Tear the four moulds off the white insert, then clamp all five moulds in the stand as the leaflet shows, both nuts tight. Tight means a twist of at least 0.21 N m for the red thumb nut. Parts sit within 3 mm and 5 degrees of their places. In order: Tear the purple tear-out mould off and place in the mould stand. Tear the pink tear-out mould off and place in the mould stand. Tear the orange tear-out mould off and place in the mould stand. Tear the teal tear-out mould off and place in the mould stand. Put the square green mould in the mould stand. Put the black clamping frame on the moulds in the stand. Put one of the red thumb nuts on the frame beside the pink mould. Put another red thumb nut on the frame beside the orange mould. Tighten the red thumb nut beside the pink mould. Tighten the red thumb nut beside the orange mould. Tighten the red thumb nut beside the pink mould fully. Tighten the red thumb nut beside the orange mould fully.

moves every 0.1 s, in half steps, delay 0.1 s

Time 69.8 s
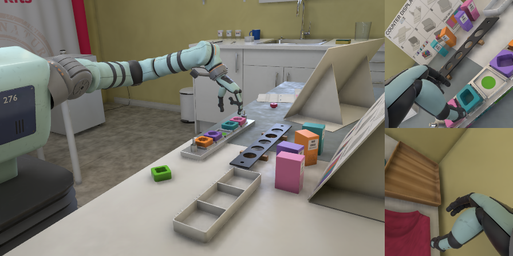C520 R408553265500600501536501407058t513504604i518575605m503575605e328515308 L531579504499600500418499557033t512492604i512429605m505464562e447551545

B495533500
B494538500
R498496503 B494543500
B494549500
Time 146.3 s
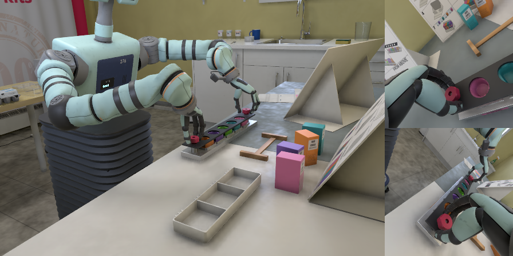C520 R499584456500600501533499594031t513518605i520561605m505561606e424555447 L545584519499600499400499508028t514481604i521441605m506440605e526538597

R499494504497436500500 L496494502502436497500
R498494503497478500500 L496494502503478500500m499500500
Li500502500
hold
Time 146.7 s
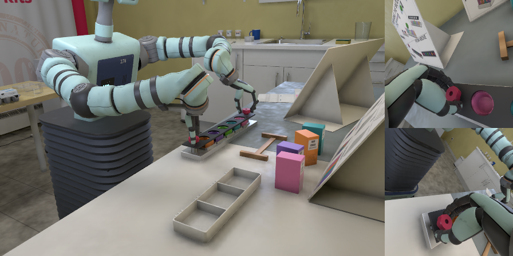C520 R499584456500600500504500600031t513518605i520561605m505561606e432551451 L545584519500600499402500479029t514481604i520440605m505440605e525534590

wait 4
Li500503499m501500500
R498498503
hold
Li500503500
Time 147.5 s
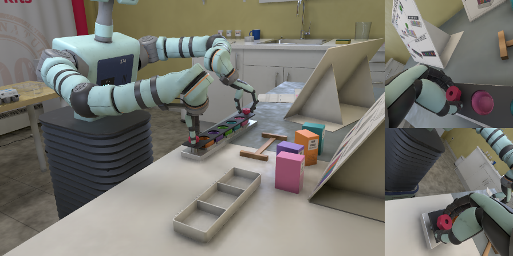C520 R499584456500600500505500600030t513518605i520561605m505561606e432552451 L545584520500600500402500479028t514481604i521441605m506440605e525534590

R496496502500506500500t500506500i500495500m500494500 L498496503500504500500t498495500i499499501m500504501
R495496504500514500500 L498498503500514500500
R497496505498526499500t500506500i500495500m500497500 L499498502500526500500i499499500m500504500
R496496502501538498500t500503499i499499500m500498499 L497498500500538500500t500498499i499503499m500501499
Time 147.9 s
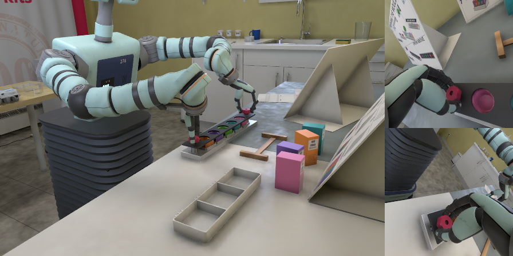C520 R499584456500600499516501599024t512521605i521557605m505558606e429553449 L545584520500600500400500490025t513478605i520439606m506441606e525536593

R497496500501558498500t501509497i499498499m500496498 L496498502500558500500t500493498i499506499m499504498
R497496500500588500500t502514496i499495499m500493497 L496498502500588500500t501488497i499508499m499506498
R496496502500608500500t503515496i499494498m500492497 L496498502499608502500t501490497i500507499m500506498
R496496502501612498500i499493498m500492497 L498498503499612502500t501490497m500506498
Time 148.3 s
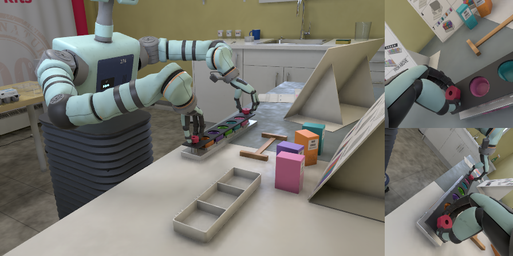C520 R499584457499600499571501571022t512523604i520557605m505558605e414557443 L545584520499600501413499550022t513476604i520441605m505441605e527543607

R498496503500614497500e447500482 L498498503499614502500t501489497i499508498m500507498
R498496503500614497500t502514496 L496498502499614502500
R498496503501612498500 L498498503497614500500
R498496503501612498500 L499498502499612502500
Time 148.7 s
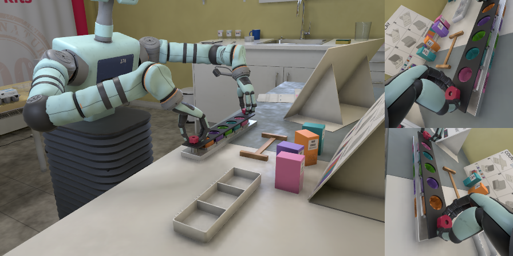C520 R499584457499600500600501492022t512523604i520557605m505558605e406555440 L545584520500600501483499598022t513476604i520441605m504441605e527548614

R499496504500614500500 L499496502499612502500
R500496503500614500500 L499496502499614502500
R499496502498614499500 L499498502499616502500
R499496502497616500500 L497496500500614500500
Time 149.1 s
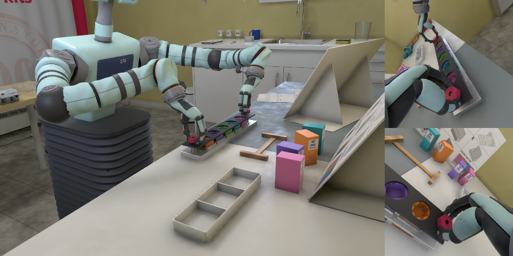C520 R499584457500600502558501418022t512523604i520557605m506558605e418549443 L545584520499600500564500577022t513476604i520442605m504442605e525550598

R500494503497588500500 L496496499501586498500
R499494502496540502500 L494496501501542498500
R499494502497510500500
R499494502
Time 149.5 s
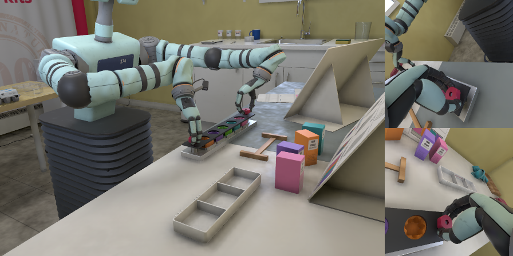C520 R499584457501600500521500402022t512523604i520557605m505558605e427543446 L545584520499600500589501545022t513477604i519442605m504443605e522546584

Rt504514497
R497494500499496502500t502507499i499497500m500496499 L496496502501494498500t500493498i500503499m500503499
R497494500499486502500t499500500i500499500m500500501 L496496502501484498500t500499500i500499500m500500501
R498496499500474500500t500499500i500501500m500501500e486530495 L496496502501472498500t500501500m500499500
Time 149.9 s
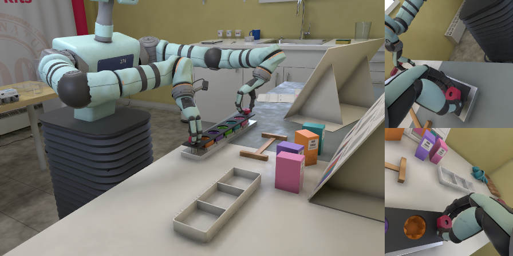C520 R499584457500600500526500404023t512522605i520557605m505558606e426544446 L545584520500600500587500550023t513478604i520442605m504442605e523547586

R497496500500462500500t499499500i500502500m500502500 L498496503500462500500t501501500i500498500m500498500
R496496502500442500500t500499499i500503499m500503499 L498498503500444500500t501502500i500498500m500498499
R496498502502414501500i500502500 L496498502500416500500i500498500m500498500
R497498500500396500500 L496496502500400500500
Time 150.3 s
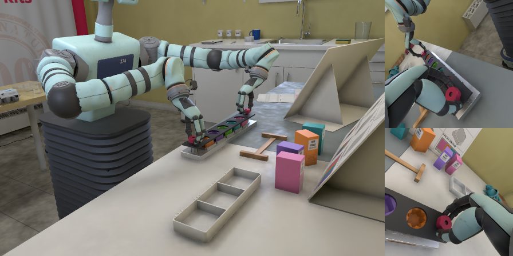C520 R499584457499600500566501425028t512520604i520560605m505560605e417551442 L545584520500600501556499583028t513480604i520440605m504440605e526550600

R497496500501392498500t500498500 L496496502498396499500t500502500
R496496499501392498500 L497496500498394499500
R497498498501390498500 L497498500498394499500m501500500
R500498497503390500500 L497498500498396499500
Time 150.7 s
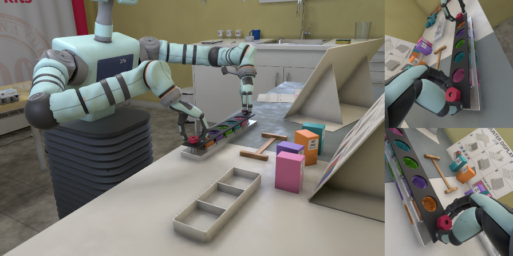C520 R499584457499600499600501499030t512518604i520560605m505561605e406556440 L545584520500600501479499598030t513482604i520439605m505439605e527547614

R498498499503392500500i500501500 L497496500498396499500
R499496502503392500500 L499496502498396499500
R499496502501390498500 L500496500498394499500
R500496500500390500500 L498496499501394498500
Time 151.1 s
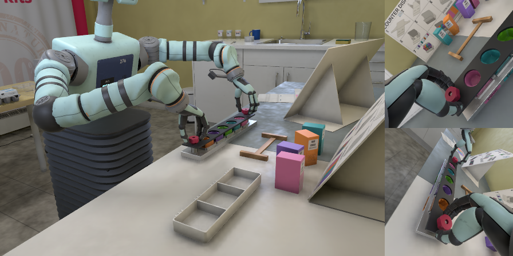C520 R499584456500600500567500574031t512518604i520561605m505561605e415557443 L545585520499600499415499552030t513482604i520439605m505439605e527541608

R499496502500390500500 L498496499501396498500
R499496502500414500500 L500494500501418498500
R499496502499460502500 L499494502502462497500
hold
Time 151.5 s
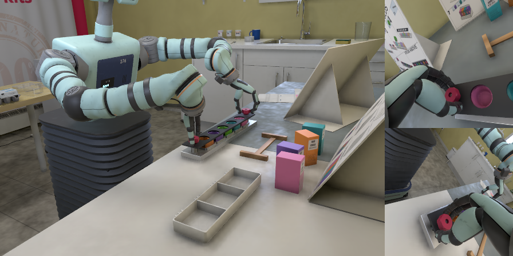C520 R499584456500600501514499599031t512518604i520561605m505561605e429552449 L546585519500600499400500498030t513482604i520439605m505439605e526536595

hold
R498496503
R498498503498506499500t501504500i500495500m500496500 L497496500500504500500t499495500i500504500m500505500
R498498503498516499500 L497496500500514500500
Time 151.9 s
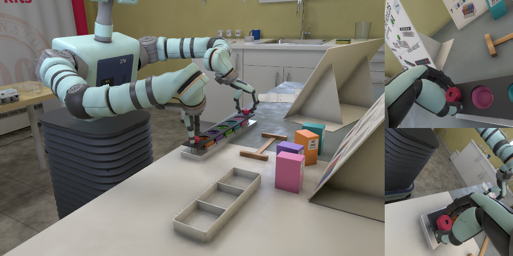C520 R499584456500600500516500599030t512518604i520561605m505561605e428552449 L545584519500600500400500499029t513482604i520440605m505440605e526536595

R498496503500526500500m500496500 L498496503502526501500i500504500m500505500
R497496500500536500500t500503500i499500500m500501500 L498496503500536503500t500501500m500500499
R497498500500558500500i499498500m500499500e460524484 L496498502499556502500t500495499m500503499
R496498502500586500500t501508499i499496499m500496499 L498498503499584502500t501489497i500504499m500506498
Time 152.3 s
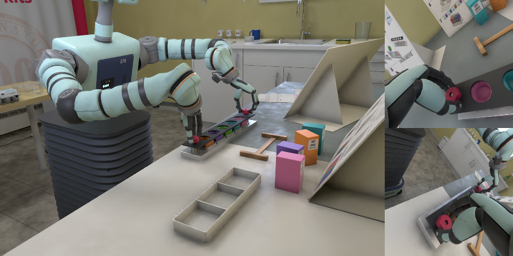C520 R499584456499600499545501589025t512521604i520559605m505560605e421556445 L545584519499600500404499529025t513479605i520442605m505441605e527540602

R496496502500604500500t502513497i499492498m500492498 L498498503500600500500t501485496i499507498m500509497
R497496500500608497500 L498498503498604499500
R498498503500608497500t502514496i499491498m499491497 L498498503499606502500i499507498
R498498503501608498500e477490491 L498496503499606502500
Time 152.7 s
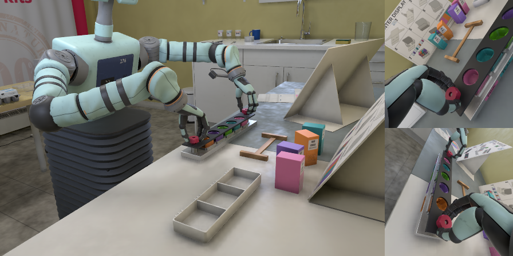C520 R499584457499600499596501529022t512523604i520557605m506558605e407556440 L545584520500600502453499588022t513477604i520442605m505442605e527545614

R498496503501608498500 L499496502498604503500
R499496502498610499500 L500496503499604502500
R499498502498610499500 L499496502497606500500
R499496502498610499500 L499496502499606502500
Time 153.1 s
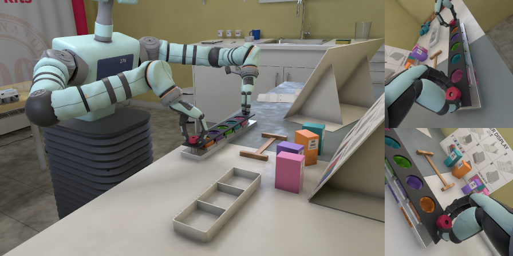C520 R499584457500600500586501448022t512523604i521557605m505557605e410552440 L545584520499600501531499595022t513477604i520443605m505442605e526550608

R499496502500610500500 L499496502500606500500
R499496502499610502500 L500496500500606500500
R500496500497586500500 L497496500500582500500
R500494500496540499500 L496496502500538497500
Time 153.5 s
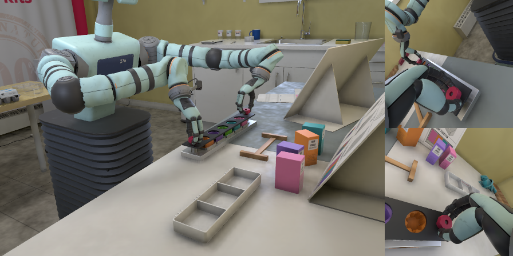C520 R499584457501600501526501403022t510522604i521556605m505557605e426544446 L545584520498600500587502549022t515477604i520442605m506443605e522547585

Rt506515496m500493498
Lt498487496
R496496502500500500500 L496496502500500500500
L496496502499500502500
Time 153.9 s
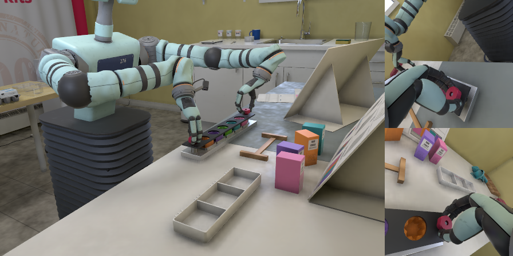C520 R499584457501600500522500402022t509522604i521556605m505557605e427543446 L545584520499600500589501546022t515477604i520443605m505443605e522546584

hold
Rt508515496
hold
R497494500500496500500t504507499i499496499m500496499 L495494504501496498500t498493499i500503500m500504499
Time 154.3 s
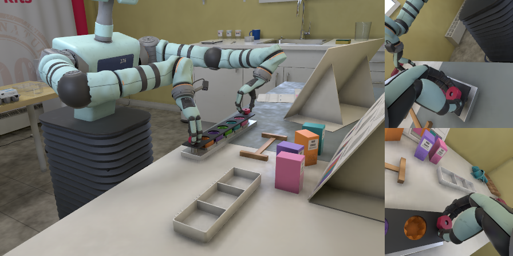C520 R499584457501600500522500402022t510522604i521556605m505557605e427543446 L545584520498600499589502546022t515477604i520443605m505443605e522546584

R497492500500488500500t499500500i500499500m500500501 L493492503502488497500t500499500i500500501m500501500
R497490500500482500500t499499500i500501500m500501500 L493490503502480497500t500501500i500499500m500499500
R497490500500474500500t499499500i500502500m500502500 L493492503500474500500t501501500i500498500m500498500
R496494502500468500500t500499499i500503499m500503499 L496494502499468502500t501501499i500497499m500498499
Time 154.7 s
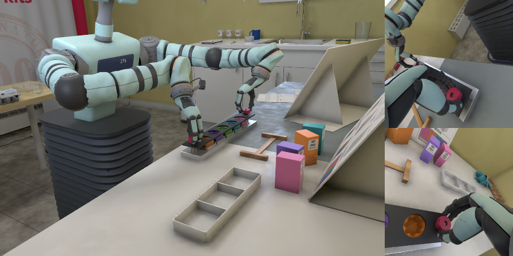C520 R499583457500600500536500407026t510520604i521557605m505559606e424545445 L545584520500600501581500558026t514480605i520442605m506442605e524547590

R496496502500464500500t500498500i500503500m500503500 L496496502500464500500t501501500i500496500m500497500
R499498502500456500500t500497500i500503500m500503500 L496498502500444500500i500499500
R499498502500446500500i500503500 L499498502500416500500t500501500
R497496500500442500500t502498500 L498496503498398499500
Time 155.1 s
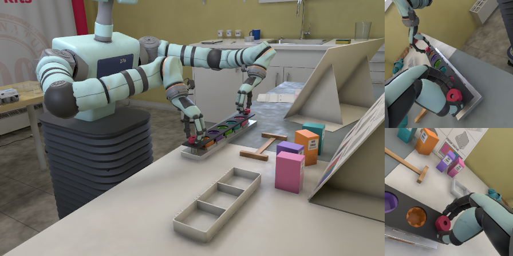C520 R499583457500600500565500424031t509517604i521561605m505562605e417550442 L545584520500600502548499588030t514482605i520439605m506439605e526550603

R496496502500440500500i499501500 L496496502498392499500t500501500m500499500
R497496500501440498500t503500500 L496496502498390499500t499501500i500499500
R498498499501440498500t502500500 L496496499498392499500t499501500
R497498498500440500500 L497496498498392499500
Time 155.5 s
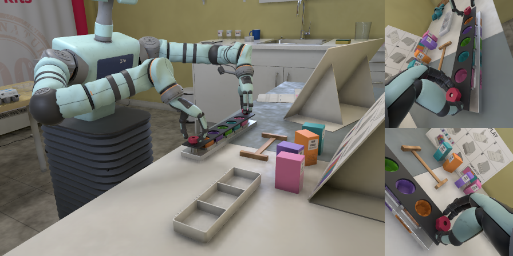C520 R499583457500600500592500461033t512517604i520562605m505562605e409553440 L544583520500600501467499594031t514482604i520439605m506438605e527545614

R496498499500440500500 L498498499498390499500t499501500i500499500
R497498500500440500500 L499496502498390499500
R499498502500440500500 L500496500498392499500
R499498502501440498500 L500496500501392498500
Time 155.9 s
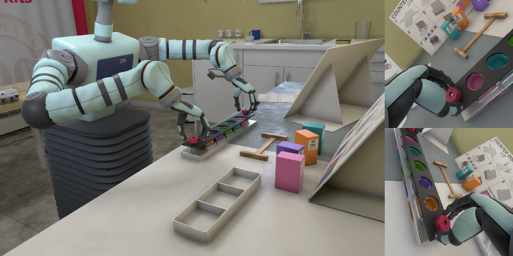C520 R499583457500600500600500507033t513517604i520562605m505562605e405555440 L545584519499600499408499538033t513483604i520438605m506438605e527539605

R497496500501440498500 L498496499503390500500
R497496500500452500500 L497494500502416497500
L499494502502460497500
hold
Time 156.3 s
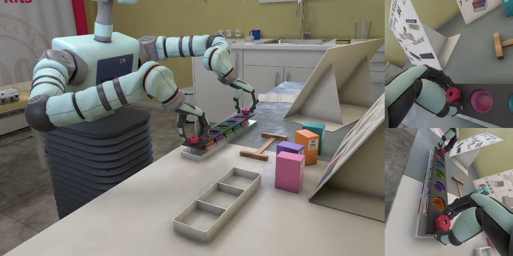C520 R499583456500600501592500539033t513517604i520562605m505562605e407556440 L545584519500600499402500480033t513483604i520438605m506438605e524533590

R499496504498500499500
hold
hold
Rt500505500i500495500m500494500 L500496503t500494500i500505500m500506500
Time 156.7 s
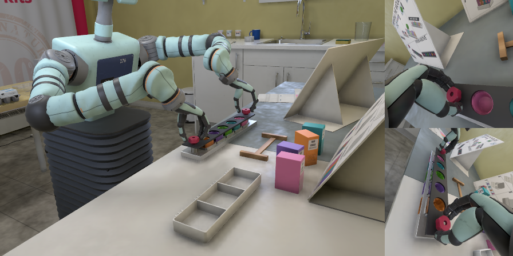C520 R499583457501600500592499539033t513517604i520562605m505562605e407556440 L545583519500600499402500480033t513483604i520438605m506438605e524533590

R498496503499500502500t500511500i500489500m500489500 L502496504502500501500t500490500i500510500m500511500
Rt501506499i500497500m500497499 Lt500493499i500503500m500503499
Rt501514496i499494498m500494497 Lt501486496i499505498m499506497
R496500502t502523491i498490496m500490494 L496500502t502476491i498509497m499509495
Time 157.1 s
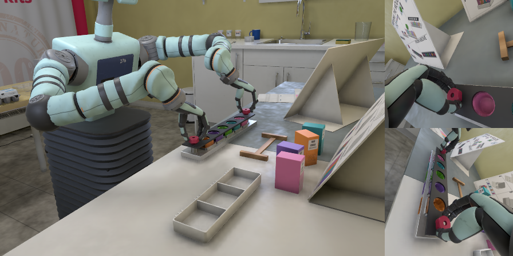C520 R499583457500600500592500539024t513522604i520558605m505558605e407556440 L545583519500600500402500480024t513478604i520443605m505442605e524533590

R499504502t502525491i498488496m500488495 L498504503t502475490i498511496m499511495
R499506502t501516495i499492498m500491497 L500506503t502474490i498513496m500513495
R499508502 L500508503t502475490i498514496
Rt502518494i499490498m500490497
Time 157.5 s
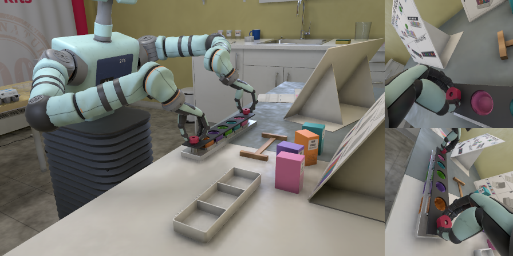C520 R498584457500600500592500539022t513523604i520557605m505558605e407557441 L545584519500600500402500480021t513476604i520443605m505442604e524533590

Rt502521492i498489497m500489496
Rt502522492m500488496
L500508503500500500500
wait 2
R500506503500516500500
R500506503500532500500
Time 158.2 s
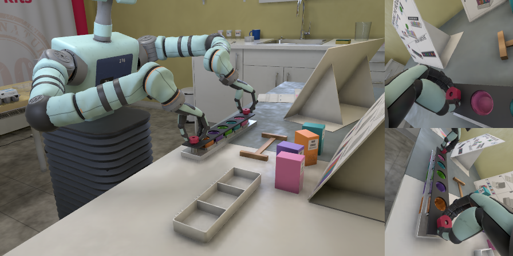C520 R499584457500600500593500537021t513524604i520557605m505558605e407557440 L545584519501600500402501480021t513476604i520443605m505442604e524534590

R500506503500534503500
R500506503500530503500
R502506501500528500500
R500506500500528500500t507523492i499490497e500508503
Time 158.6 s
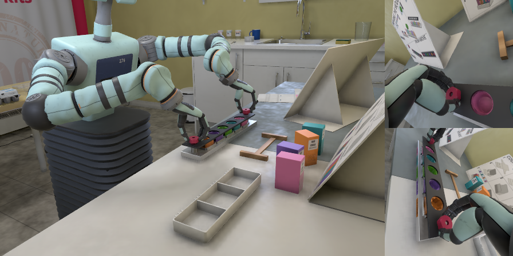C520 R499584457500600500599500514021t509524603i520556605m506558605e406555440 L545584519501600500402501480021t513476604i520443605m505442604e524534590

R500506500500528500500
R501506498499526502500
R501506498499520502500t510523491
R500506500500514500500
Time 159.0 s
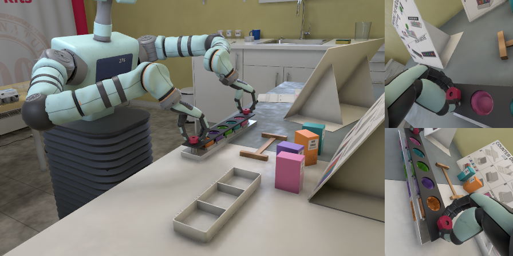C520 R499584457500600500600500495021t508524603i521555604m506558605e406555440 L545584519501600500402501480021t513476604i520443605m505442604e524534589

R500506500500512500500
R500506500499510502500
R500506500500510503500t511523491
R501506498502512501500
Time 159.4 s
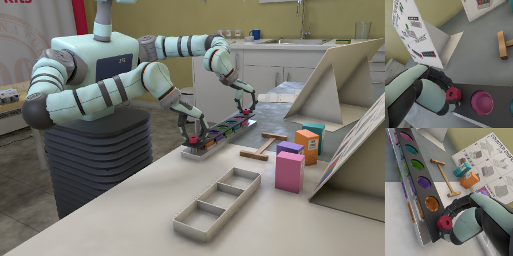C520 R499584457500600500599500487020t508524603i521556604m506558605e406555440 L545584519501600500402500480021t513476604i520443605m505442604e524533590

R502498501500500500500 L502498501500500500500
Rt512523491m498487495
hold
hold
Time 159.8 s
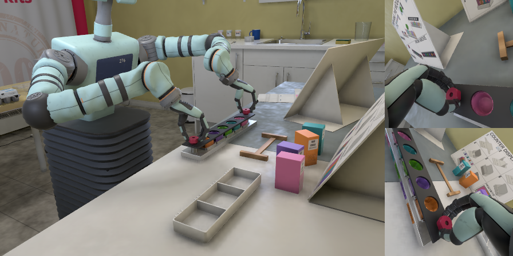C520 R499584457500600500599500487021t509523603i521555604m505558605e406555440 L545584519501600500402500480021t512477604i520443605m505442604e524533590

hold
R499500502500506500500t512524491m500489496
R502504501500530500500
R503508502499552502500
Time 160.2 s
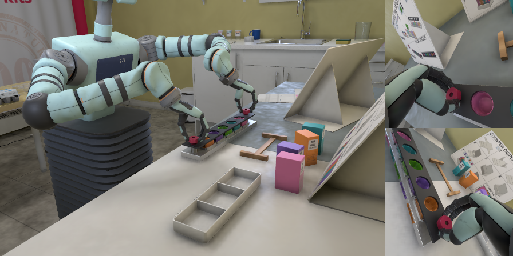C520 R499584457500600500598500483021t510523603i521556604m505558605e407554440 L545584519501600500402500480021t512477604i520443605m505443604e524533590

R503508502499542502500
hold
R500506497500484500500
R497504498500458500500t498521492i498491497m499485495 Lm499511496
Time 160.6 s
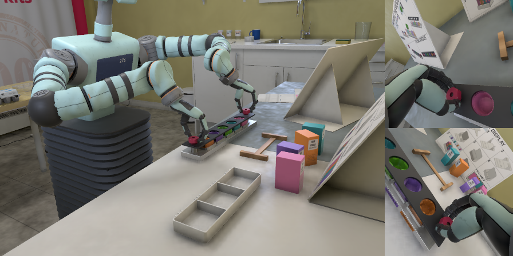C520 R500585458500600500593500463012t523530602i520552603m505557604e409554440 L545584519500600499402500480021t513477604i520444605m505443604e524533590

R495502497500456500500t493518493m500487496 L499500502
R495502497502464501500i499491498
R495502497502480501500i499491498m500488496
Ri499491498m500487496
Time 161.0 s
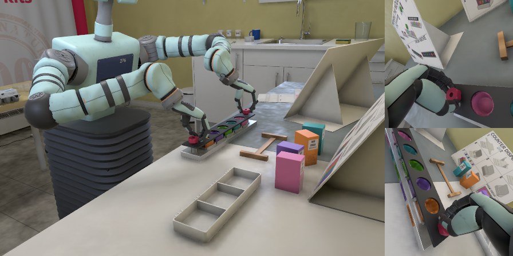C520 R500585458500600501600500492000t525542598i519549603m505553603e407555440 L545584519500600499402500480021t513477604i520444605m504443604e524533590

Rt491507497
Rt491505499i499493498m500489497
Rt493503499i499495498m500490497
R492500494499500502500t493498501i500498499m500493498
R492498494t492489505i501503501m500499500
Rt491482506i501506502m500502501
